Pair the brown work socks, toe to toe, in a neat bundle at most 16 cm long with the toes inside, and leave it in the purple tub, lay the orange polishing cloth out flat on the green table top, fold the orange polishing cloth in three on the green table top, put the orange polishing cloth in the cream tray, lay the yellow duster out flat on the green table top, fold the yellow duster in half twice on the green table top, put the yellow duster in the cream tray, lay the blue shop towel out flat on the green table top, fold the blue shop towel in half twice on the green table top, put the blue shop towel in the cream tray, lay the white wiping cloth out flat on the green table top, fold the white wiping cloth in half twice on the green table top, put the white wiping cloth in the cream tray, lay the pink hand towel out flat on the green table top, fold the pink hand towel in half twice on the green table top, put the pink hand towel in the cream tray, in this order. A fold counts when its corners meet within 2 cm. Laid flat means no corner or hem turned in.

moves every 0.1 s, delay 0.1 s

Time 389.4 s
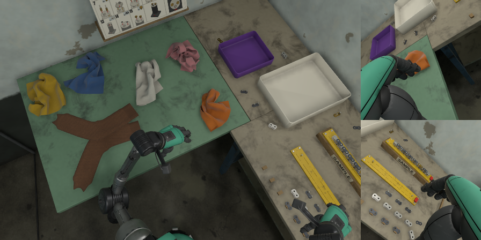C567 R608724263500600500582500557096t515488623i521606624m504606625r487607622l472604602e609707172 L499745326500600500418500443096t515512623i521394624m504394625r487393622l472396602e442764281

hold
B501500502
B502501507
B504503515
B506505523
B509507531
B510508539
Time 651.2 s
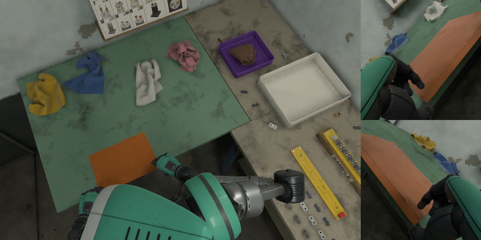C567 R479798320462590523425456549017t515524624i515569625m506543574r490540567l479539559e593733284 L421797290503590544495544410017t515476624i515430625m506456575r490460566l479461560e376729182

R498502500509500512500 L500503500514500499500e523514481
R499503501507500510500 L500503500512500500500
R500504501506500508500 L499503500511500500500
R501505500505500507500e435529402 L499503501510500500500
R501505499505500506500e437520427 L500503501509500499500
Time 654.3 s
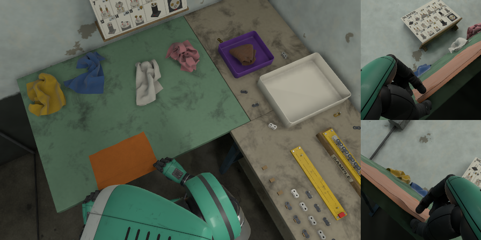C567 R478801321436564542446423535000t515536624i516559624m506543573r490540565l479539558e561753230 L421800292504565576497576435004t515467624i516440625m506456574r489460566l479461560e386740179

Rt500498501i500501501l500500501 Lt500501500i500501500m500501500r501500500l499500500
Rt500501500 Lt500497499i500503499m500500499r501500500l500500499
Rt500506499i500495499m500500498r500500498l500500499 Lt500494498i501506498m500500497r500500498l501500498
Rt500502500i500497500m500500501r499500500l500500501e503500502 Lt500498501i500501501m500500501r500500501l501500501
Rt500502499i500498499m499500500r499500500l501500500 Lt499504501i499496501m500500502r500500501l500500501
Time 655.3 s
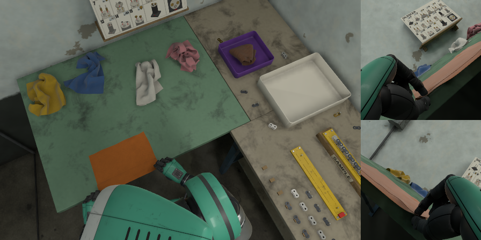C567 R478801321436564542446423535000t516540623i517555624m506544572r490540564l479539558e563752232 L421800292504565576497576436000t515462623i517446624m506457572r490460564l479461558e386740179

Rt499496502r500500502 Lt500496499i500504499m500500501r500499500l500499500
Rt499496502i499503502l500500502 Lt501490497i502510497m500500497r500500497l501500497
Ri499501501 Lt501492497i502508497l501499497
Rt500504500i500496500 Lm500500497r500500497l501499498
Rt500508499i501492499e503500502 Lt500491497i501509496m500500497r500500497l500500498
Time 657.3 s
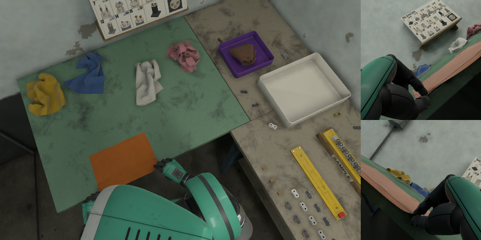C567 R477800321436565541445424535000t515540626i517553626m506544565r490541558l478541552e565752233 L421800292504565575497576435000t515461623i517446625m506455563r490457556l478458551e385739179

R500492501498500497500m500501498 L500492500497500500500
R500491501498500497500r500501499l500501499 L499491501497500501500
R499490501498500497500m500501499r499502499 L499490501496500501500
R498488502497500496500 L499488503494500500500
R497486504496500494500 L498487504492500500500
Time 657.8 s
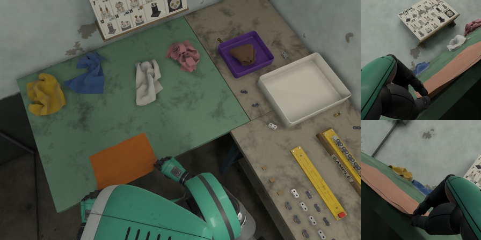C567 R477796321440571538441429538000t515540626i517553626m506545563r490543556l478542551e573749237 L421795292504571571496571429000t515461623i517446625m506455563r490457556l478458551e384736177

R497484507496500493500 L497485507492500501500
R496483509495500493500 L496483509492500501500
R494482510495500493500 L496481512492500501500
R493482511495500493500 L496481513492500500500
R493483512496500493500 L495483514491500500500
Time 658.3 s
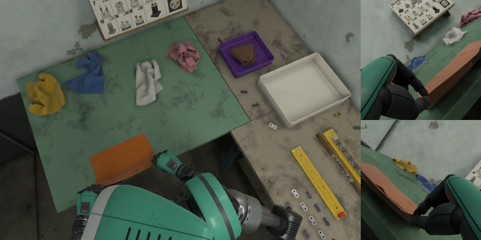C567 R475788325449580532433440544000t515540626i517553626m506545563r489543556l478542551e591740269 L419787297503580560495560420000t515461623i517446625m506455563r490457556l478458551e381733178

R493484513495500493500 L494485513490500501500
R492485513494500492500 L493486514489500501500
R492486514494500490500 L493487514488500501500
R492487516494500489500 L493487516488500501500
R492488517493500489500 L492487517488500500500
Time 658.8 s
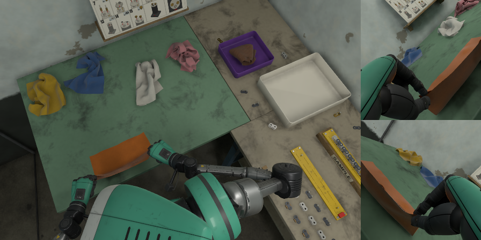C567 R472781332463590524425456549000t515540626i517553626m506545563r489543556l478542551e590729298 L416781304502590544495544410000t515461623i517446625m506455563r490457556l478458551e369726191

R491488518493500489500 L492488518487500500500
R490488519493500490500 L491489519487500501500
R489488520493500490500 L492489521487500501500
R489490519493500491500 L492490521488500500500
R492493512495499494500 L495493514492500500500
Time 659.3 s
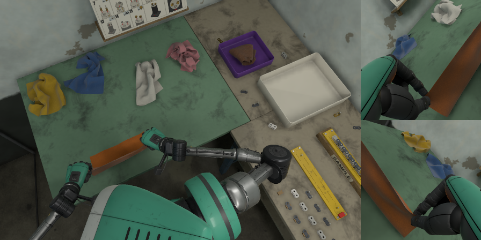C567 R467776341480597513419476553000t515540626i517553626m506545563r489543556l478542551e581732311 L411775313501597524494524403000t515461623i517446625m506455563r490457556l478458551e366730204

hold
hold
hold
hold
hold
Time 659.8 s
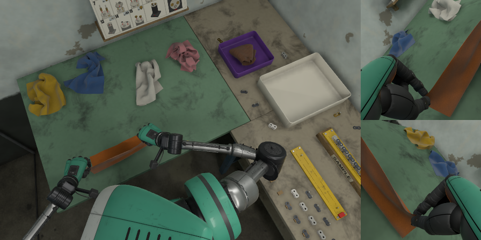C567 R467775342482598511418479553000t515540626i517553626m506545563r489543556l478542551e580733312 L411775314501598521494521402000t515461623i517446625m506455563r490457556l478458551e366731206

hold
hold
hold
hold
hold
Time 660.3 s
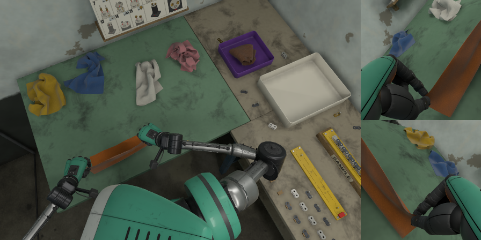C567 R467775342482598511418479553000t515540626i517553626m506545563r489543556l478542551e580733312 L411775314501598521495521402000t515461623i517446625m506455563r490457556l478458551e366731206

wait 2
R499500502495503495500 L499500501493497499500
R498499503490506491500 L499500503487494498500
R497499504488507488500 L499499504483493497500t501491497
R497500504488507488500 L499499504483493497500
R497500503488507488500 L499499504483493498500
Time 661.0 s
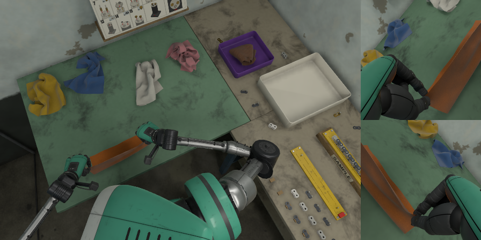C567 R466776343494600500421496561000t515540626i517553626m506545563r489543556l478542551e571738317 L410775314503600504502504400000t515461623i517446625m506455563r490457556l478458551e367736216

R497499503488507488500 L500500504483493498500
R498499503488507488500 L500500504483493498500
R497500503487507488500 L500500504483493497500
R497500504487507488500 L499500504483493497500
R497500504488507488500 L499500504483493498500
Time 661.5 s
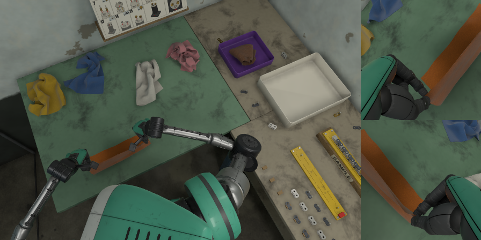C567 R466776343513597477431525568000t515540626i517553626m506545563r489543556l478542551e556742324 L411775315509597476514474404000t515461623i517446625m506455563r490457556l478458551e370740231

R498500503488507488500 L499501503483493498500
R498501503488507488500 L499501503483493498500
R498501503488507488500 L498501503484493498500
R498501503488507488500e476492512 L498500504484493498500e507496525
R498500503488507488500e479486514 L498501503483493497500e505491524
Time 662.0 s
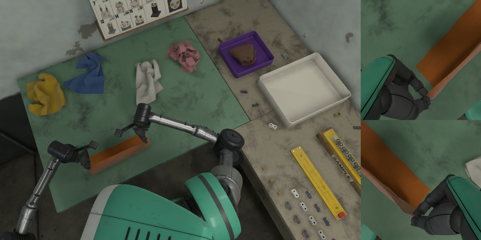C567 R465775344528585455447553567000t515540626i517553626m506545563r489543556l478542551e543741329 L410775316518585451523448418000t515461623i517446625m506455563r490457556l478458551e374740245

R499500504489507489500e482485513 L499501503484493498500e503488523
R499500502493505493500 L499501502490496499500
L500500501
hold
hold
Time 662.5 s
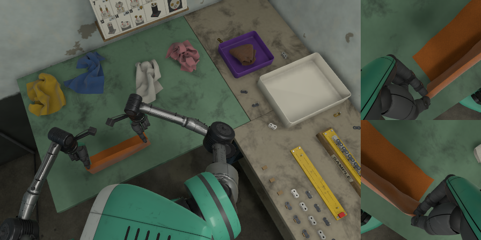C567 R465775344534574442461567563000t515540626i517553626m506545563r489543556l478542551e538738332 L410775317524574437527433431000t515461623i517446625m506455563r490457556l478458551e375737251

hold
hold
hold
hold
hold
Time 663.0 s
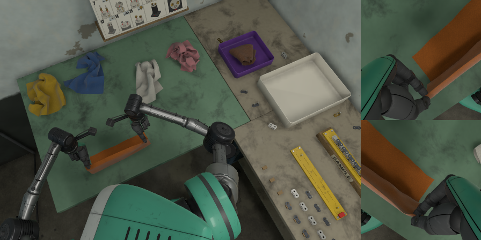C567 R465775344534575443460567563000t515540626i517553626m506545563r489543556l478542551e538738332 L410775316524574438527433431000t515461623i517446625m506455563r490457556l478458551e375737251

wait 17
R501504498e502498501 L501503498e498498498
R502508496 L502508496
R502510496e506497501 L503510495e496497495
R502510496 L503509495
R501508498 L501507498500499500500
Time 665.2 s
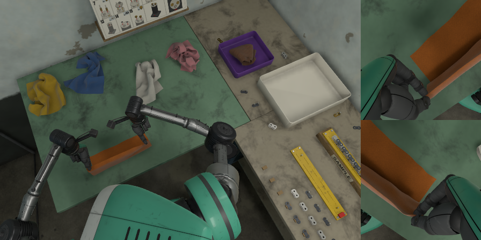C567 R466778343534574443460567563000t515540626i517553626m506545563r489543556l478542551e540737332 L411778315524574438527433431000t515461623i517446625m506455563r490457556l478458551e374736249

R501508498 L500507499
R500506499 L501506499
R500505500 L501505500
R499503502 L500503502
R498502505 L498502505
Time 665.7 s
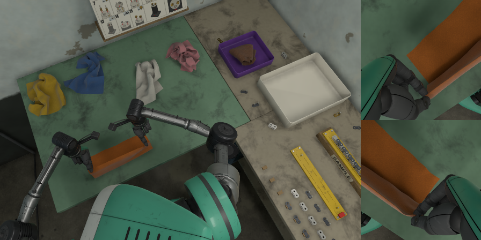C567 R466782343534574443460567563000t515540626i517553626m506545563r489543556l478542551e540738332 L411782315525574438528433431000t515461623i517446625m506455563r490457556l478458551e375737249

R496502509e495496504 L496501508
R495502512 L495501511e501496508
R495502513 L495502512
R494501512 L495502512
R495502511 L496503510
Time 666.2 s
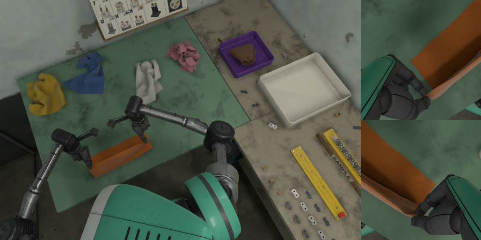C567 R464783348534574443461567563000t515540626i517553626m506545563r489543556l478542551e537736333 L409782319525574438528433431000t515461623i517446625m506455563r490457556l478458551e376736253

R495503510 L496503509
R496504509 L497504508
R496505509 L496505509
R496506509 L496506509
R496506509 L496506509
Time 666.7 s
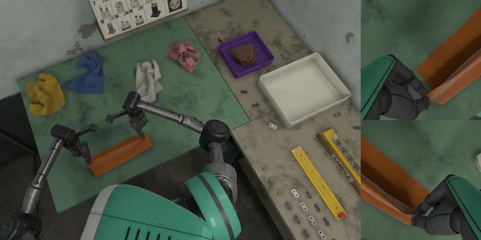C567 R461785353534574443460567563000t515540626i517553626m506545563r489543556l478542551e533736334 L407785324525574438528433431000t515461623i517446625m506455563r490457556l478458551e378736256

R495508509 L496508509
R495510510 L496510509
R496512510 L496512509
R496513510 L496513509
R497514508 L497513508
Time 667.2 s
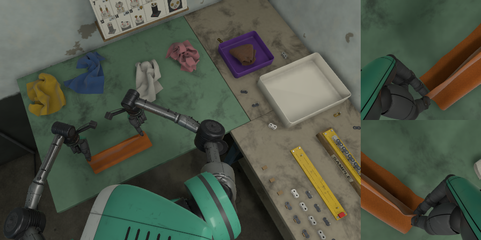C567 R459790358534574443460567563000t515540626i517553626m506545563r489543556l478542551e528736334 L405790329525574438528433431000t515461623i517446625m506455563r490457556l478458551e381736259

R497513507501500500500 L498513506
R498513505 L498513505
R499512504 L499513504
R499508501 L500508502
hold
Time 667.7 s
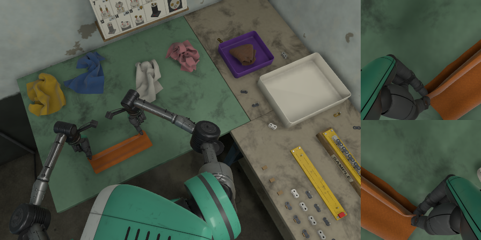C567 R457796361534575443460567563000t515540626i517553626m506545563r489543556l478542551e525737333 L404796332525574438528433431000t515461623i517446625m506455563r490457556l478458551e383737261

L500500500
hold
hold
R499500503 L499500502
R498501504 L498501504
R498501504
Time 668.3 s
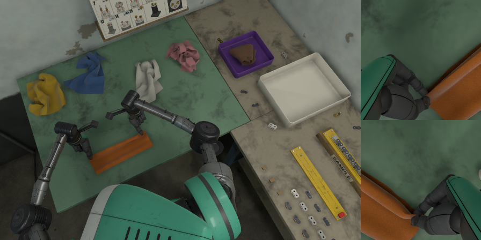C567 R457797361534575443460566563000t515540626i517553626m506545563r489543556l478542551e524737333 L403797332525574438528433431000t515461623i517446625m506455563r490457556l478458551e384737262

L500500502
hold
hold
hold
R502498497t501516495i502485495m500500501r500500501l500499501 L501498497t501492497i501508497m500500501r500500501
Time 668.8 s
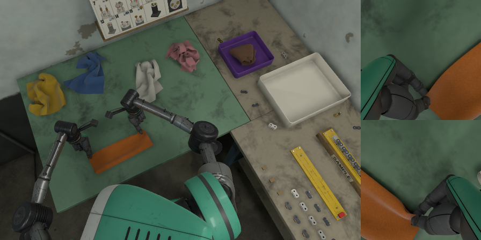C567 R457797362534575443460566563000t515540626i517553626m506545563r489543556l478542551e524737333 L403797333525574438528433431000t515461623i517446625m506455563r490457556l478458551e384737263

R503497495t500510497i501491497m500499505r500500503l501498503 L502497494t500497499i500503499m500500502r500501502l501502502
R503496494t500499498i499503499m500498508r500498507l501499505 L502496494t500505500i499494500m500501506r500502505l501502506
R503496496t500501499i500500499m500500506r500498508l501499504 L502496496t500505501i499494501m500501510r500502508l501502507
R501496498t500495499i499505499m500500506 L501496498t500511501i499489501
R500497500t501489499i499512499m500499503r500499503l500500502 L500497499t500509501i499491501m500500505r500501505l500501503
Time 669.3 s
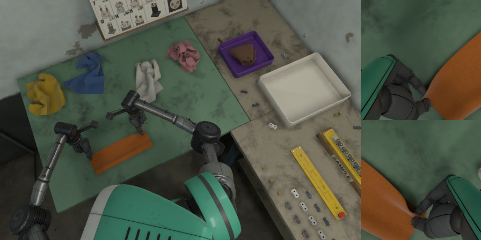C567 R458796360534575443460566563000t515538625i516555625m506544571r490541564l479540556e526737333 L404795331524574438528433431004t515467624i516439626m507456572r490459564l479460558e383737261

R499496502t501487499i499514499m500500502l500500502 L499497502r500500502
R498496505t500492500i499508500m500500501r500500501 L497496505i500498500r500500501
R497496509l500500501 L495496508
R497497511i500499501l500500501 L494496509
R497496510 L494496508
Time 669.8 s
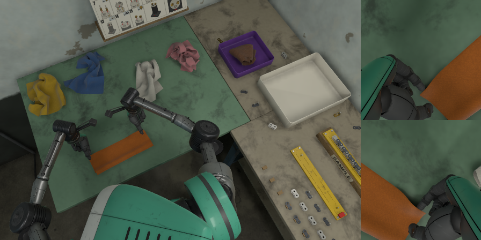C567 R457794363534575443460567563014t515527624i515567625m506543574r490540566l478540558e524736334 L402794334525574438528433431013t515473625i515434626m507456574r490460566l479461559e384736263

R498496508i500499500 L495496506501500500500i500499500
R501495504505501503500l501499501 L497495502506499502500
R503493500511502506500t500499500i500501500 L498494498511498505500t500501500
R507491497514502507500 L499492495514498507500
R508490495514502508500 L500490493515498507500t500501500i500499500e481500474
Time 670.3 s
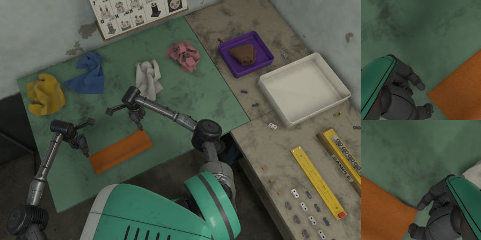C567 R457791365528583452458556571014t515526624i515567625m506543574r490540566l479539559e530736334 L400791335521583448533444424014t515474625i516433626m507456574r490460566l479461559e380736258

R510491495514502508500i500501500 L500489492515498506500t500501500
R510490494514503508500t500499500e535498495 L500489491514498506500t500501500i500498500
R511489492513503507500 L501489489514497506500t500501500
R513488490513502507500t500499500i500502500 L502488487514497506500t500501500
R515488487513502507500 L502488484514497506500t500501500
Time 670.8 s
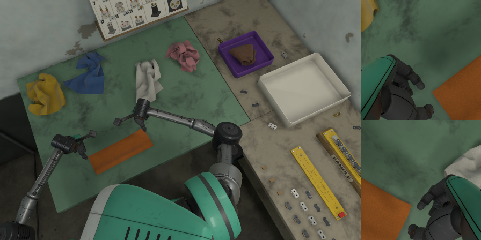C567 R462787363515595473455531584016t515525624i516568625m506543574r490540566l479539559e548736331 L400786331513595472541469414016t515475625i516431626m507456574r490460566l479461559e372736244

R515488487513502507500 L502487484514498506500
R510492491508502505500 L502492489509499504500
hold
hold
hold
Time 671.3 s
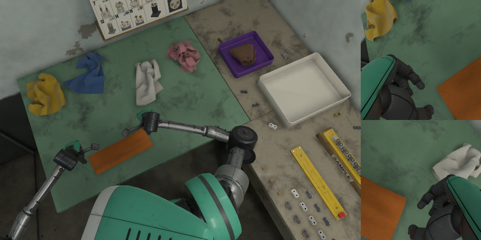C567 R466784359507599484456517588017t515525624i516570625m506543574r490540566l479539559e557735328 L401783327507599485544483412016t515475624i516431626m507456574r490460566l479461559e369735236

hold
R499505493501492500500t500499500 L508505496500507500500t500501500i499499500
R498511487501485501500t500498500i499501500 L515510492501515500500t500502500i499498500
R497515484501482501500 L519514491501519500500
R497514485501482501500t500498500i499502500 L518514492502519500500
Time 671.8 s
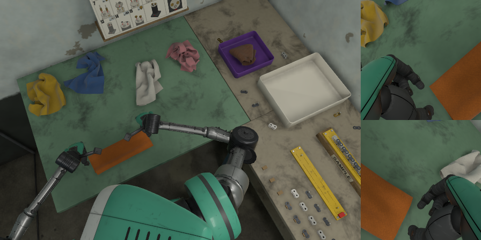C567 R465787356509599487442516580018t515523624i515570625m506543574r490540566l479539559e559735327 L405787325504599484530484406019t515477624i515430626m507456574r490460566l479461559e369736234

R497515485501481501500i500501500 L518515492501518500500t500501500i500499500
R497515486501481501500t500498500i500502500 L517515491501518500500t500502500i500498500
R497515485501481501500 L518514492501519500500
R497514486500483501500 L516513493502518500500
R498510491500489501500 L511510495501511499500
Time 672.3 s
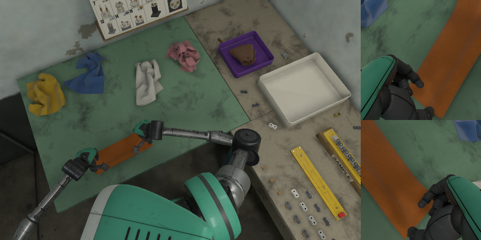C567 R464795349511599491419514557022t515521624i515572625m506543574r490540566l479539559e562736325 L414794321499599486498486401022t515479624i515428626m507456574r490460566l479461559e369737232

R499507496 L504507497
R500505499500499500500 L500505500
R500505500 L500505500500500500500
R500504500 L500505500
R500504499 L500504499
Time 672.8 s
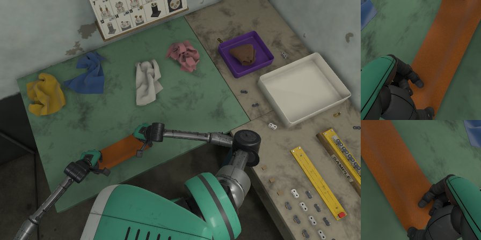C567 R464798348511599492417514554022t515521624i515572625m506543574r490540566l479539559e562737324 L415797321499599486494486401022t515479624i515428626m507456574r490460566l479461559e369738231

R502503494 L502503495
R505502489 L504501490
R507502485 L506501487
R508503485 L507501486
R508503485 L506500486
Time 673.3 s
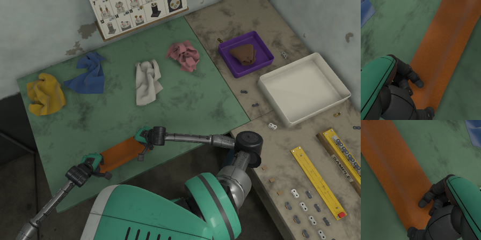C567 R465798343511599493417513554022t515521624i515573625m506543574r490540566l479539559e564736323 L417798316499599486494486401022t515479624i515427626m507456574r490460566l479461559e369738228

R508503484 L505500486e496496493
R508502484i501499500e507496498 L506500486i500501499
R508502484 L506500486
R507502485 L506500487
R507502485 L506500487
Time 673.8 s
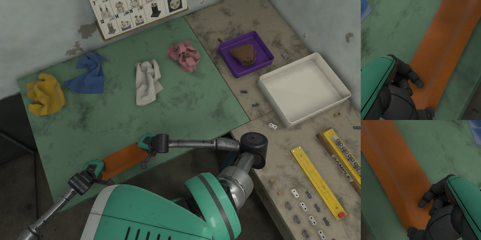C567 R469798336511599493417513554022t515521624i515572625m506543574r490540566l479539559e568735321 L420798309499599486494486401022t515479624i515428625m507456574r490460566l479461559e368737224

R508502485 L506500487i500499501
R508502484 L506500486
R508502485 L506500486
R507502485 L506501486i500501500
R507502484 L506501487
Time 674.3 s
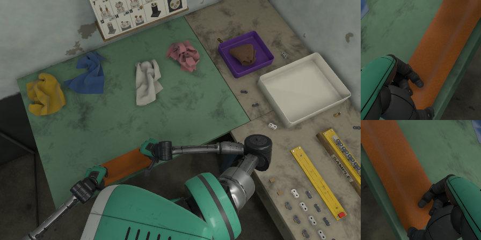C567 R472798329511599493417513554022t515521624i515572625m506543574r490540566l479539559e572734319 L423798303499599486495486401022t515479624i515427626m507456574r490460566l479461559e367736220

R507502484i500500501 L506500487
R508502485 L506500486
R508502485 L506501487i501501500
R508503484i500499500 L506501487
R507503485 L506500488
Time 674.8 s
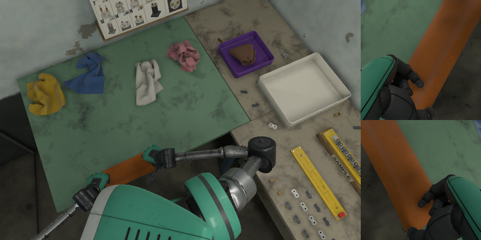C567 R475798322510599493417513554022t515521624i515573626m506543574r490540566l479539559e575733317 L426798296499599486495486401022t515479624i515427626m507456574r490460566l479461559e367736216

R505503490 L504500492i500501500
Li500501499
hold
Ri500499499 L500500500
L500500500
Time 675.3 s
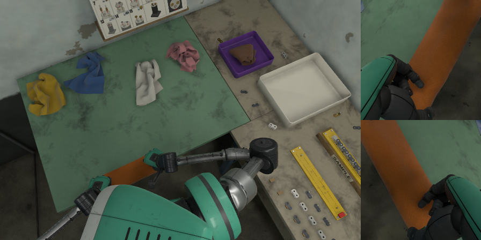C567 R476798320511599492417513554021t515521624i515572625m506543574r490540566l479539559e576733316 L427798294499599486494486401021t515479624i516429625m507456574r490460566l479461559e367736215

Li499499501
hold
Ri501501501
Li500499500
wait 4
R505501496502500503500t500497500i500505500 L499499495504500500500t501503500i500495500
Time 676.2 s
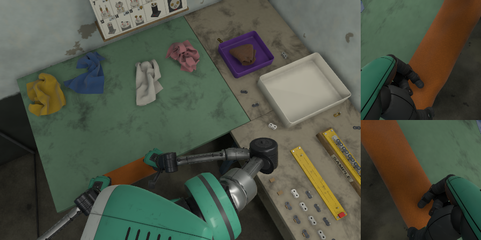C567 R476798320511599492417513554021t515521624i515571625m506543574r490540566l479539559e576733316 L427798294499599486494486401022t515479624i515428625m507456574r490460566l479461559e367736215

R509499493504500506500 L500498490508500500500
R510499492505500508500t501493500i500511500 L500498488510500499500t500507500i500491500
R508498494506500508500t501491500i500511500 L501498490511500499500t500509500i500492500
R505499496507501511500t500493500i499506500 L500499494513499499500
R503500498509501513500i500501500 L500500497516499500500
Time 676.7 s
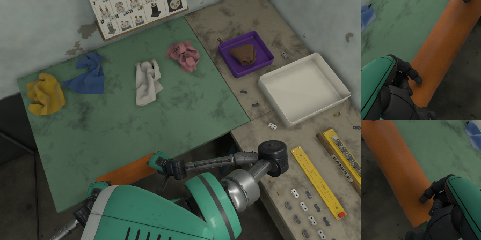C567 R479798317497600502416497555037t515512624i515585625m506543574r490540566l479539559e583727311 L427797290500600503495503400037t515488625i515417625m507456574r490460566l479461559e366731205

R503501498510502514500 L500501498518499500500
R503502498511502515500i500499500 L500502497518499500500
R502503498511501515500 L500503497518498499500
R501503498511501515500 L500503497518498499500
R501503498511501514500 L501504498519499500500
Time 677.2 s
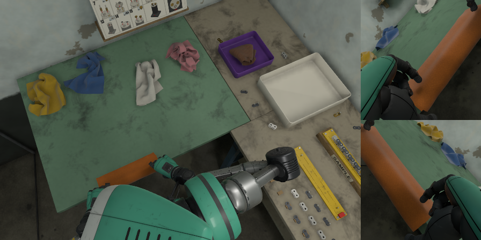C567 R479798317472594520422466553038t515510624i515583625m506543574r490540566l479539559e589725305 L427798290500594533498533406038t515490625i515417625m507456574r490460566l479461559e368730196

R501504499511502515500 L501505499519499500500
R501505499511502515500 L501505499519499500500e507509494
R500506498511501515500e498514492 L501506499518498500500
R499507498511501515500 L501507499518498500500
R498507499511501515500 L502507500518499499500
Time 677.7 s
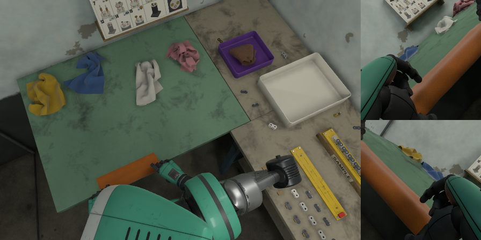C567 R479801317451579537436439546038t515510624i515583625m506543574r490540566l479539559e589731300 L428800291498579561500561421038t515490625i515417625m507456574r490460566l479461559e372735193

R499508498511502515500 L502508500519499500500
R498509498511502514500 L503509501519499500500
R497510498511501514500 L503510501518498500500
R497510498510501514500 L503510501517499499500
R498507499507501509500 L502507501511499500500
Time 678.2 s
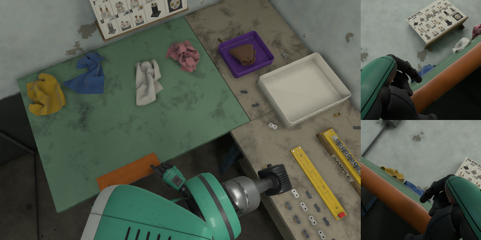C567 R477804316435556550455417534038t515510624i515583625m506543574r490540566l479539559e583743295 L429804292497556583502583444038t515490625i515417625m507456574r490460566l479461559e379745195

L501502501505500500500
hold
R500500500500500500500 L500500500
hold
hold
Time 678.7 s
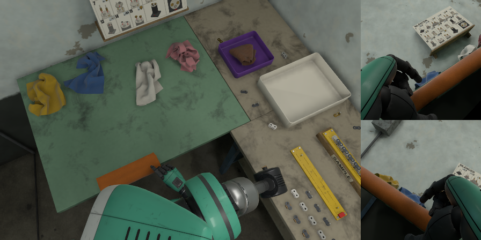C567 R477805316433553552458415532038t515510624i515583625m506543574r490540566l479539559e582745294 L429804292497553585501585447038t515490625i515417625m507456574r490460566l479461559e381747195

R498497501t500504500i500495500 L500498502t500498500i500501500
R496495502 L501496504t500493500i500505500m500500499r500500499
R496495503t500501500i500499500 L500495505t500497500i500502500m499500500r501500500
R496496503t500505500i500496500 L500496504t500493500i500506500r500500501
R497496503t500510500i500495500 L500496504t500491500i500510500r500500501
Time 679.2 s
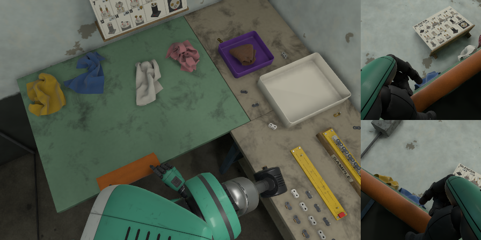C567 R475804317433553552458415532032t515514624i515579625m506543574r490540566l479539559e582745295 L429803294497553585501585447031t515485625i515421625m506456574r490460566l479461559e380747196

R497496502t500511500i500493500 L500496504t500497500i500504500r500500499
R498496502t500510500i500490500 L500496504i500501500r500500499
R498497502t500501499i500495499 L500497503t500497500i500504500r499500500
R499498502t501506498i501491498m500500498r500500498l500500498 L500497502t500490500i500511500r500500501
R499498501t500503500i500496500m500500501r501500500l500500501 Lt500488500i500512500
